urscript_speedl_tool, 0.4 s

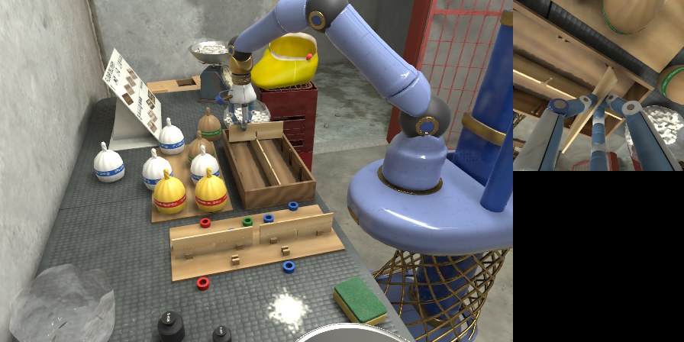R -50 512 1094, 0 100 1, -23 -1 97, 0, tips 0 -11 145, 5 3 145, -5 3 146. Base. Camera 632, -1 53 85, 100 1 0

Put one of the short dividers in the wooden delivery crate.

speedl(in_tool([0.004, 0.000, 0.017, 0.00, -0.08, 0.00]), a=5)
rq_move(181)
set_thumb([0.000, 0.000, 0.000])
set_index([0.000, 0.000, 0.000])
set_middle([0.000, 0.000, 0.000])
set_base([0.000, 0.000, 0.000])
